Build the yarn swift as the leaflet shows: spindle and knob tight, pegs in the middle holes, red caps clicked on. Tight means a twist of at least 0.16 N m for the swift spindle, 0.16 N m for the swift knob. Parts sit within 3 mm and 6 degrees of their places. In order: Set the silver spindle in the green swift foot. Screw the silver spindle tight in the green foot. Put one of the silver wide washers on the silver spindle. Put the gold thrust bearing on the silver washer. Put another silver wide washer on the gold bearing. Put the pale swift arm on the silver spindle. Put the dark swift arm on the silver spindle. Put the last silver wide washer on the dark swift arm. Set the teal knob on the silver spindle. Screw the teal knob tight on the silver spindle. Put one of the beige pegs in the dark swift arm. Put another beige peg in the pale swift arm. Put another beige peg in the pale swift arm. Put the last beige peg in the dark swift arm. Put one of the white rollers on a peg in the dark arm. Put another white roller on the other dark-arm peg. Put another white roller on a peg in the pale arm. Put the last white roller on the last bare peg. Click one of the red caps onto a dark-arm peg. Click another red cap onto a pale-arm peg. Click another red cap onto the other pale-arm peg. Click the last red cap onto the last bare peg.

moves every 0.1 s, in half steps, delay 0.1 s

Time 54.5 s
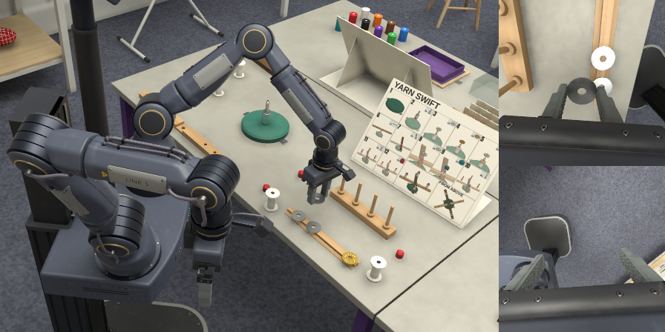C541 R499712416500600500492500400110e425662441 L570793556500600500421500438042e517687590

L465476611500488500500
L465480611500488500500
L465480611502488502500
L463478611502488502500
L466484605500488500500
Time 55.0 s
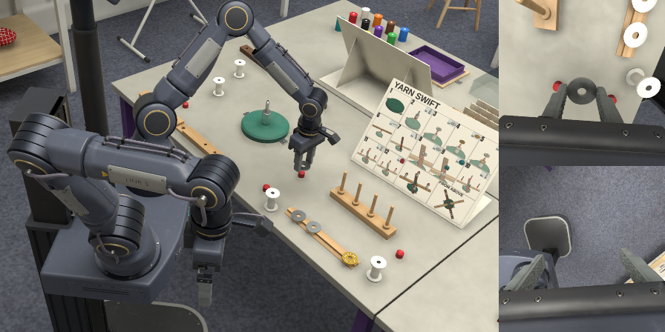C541 R499712416500600500492500400110e425662441 L560787588500600500429500429042e500679606

L467488607500488500500
L465490607500488500500
L463490607500488500500
L461486609502488500500
L461480609502488500500
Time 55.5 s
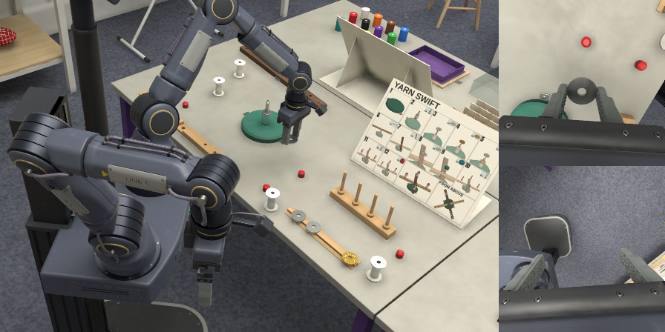C541 R499712416500600500492500400110e425662441 L552784612500600500436500423042e491677612

L459480609500488500500e461498526
L459482607500488500500
L457482608500488500500
L455478608502488500500
L460484601502488500500
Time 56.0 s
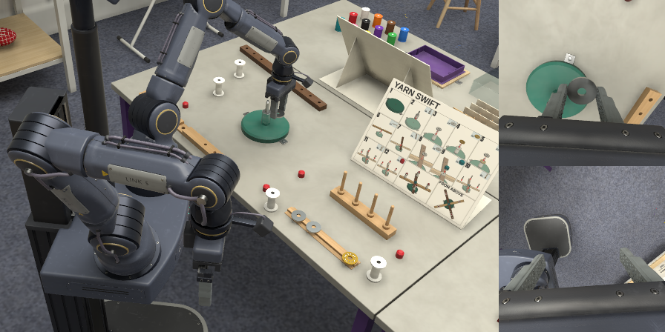C541 R499712416500600500492500400110e425661441 L542780640500600500445500417042e482676618

L465494589500490500500
L478512556500494500500
L489522527
L497516506
hold
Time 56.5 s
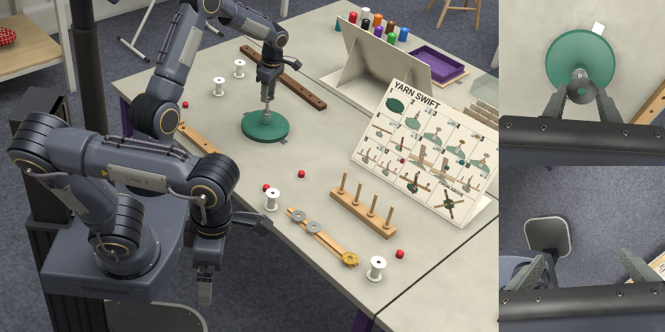C541 R499712416500600500492500400110e425662441 L535781659500600500451500413042e480680623

hold
hold
hold
L498500498
L498498496
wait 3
L500500502
L502504502
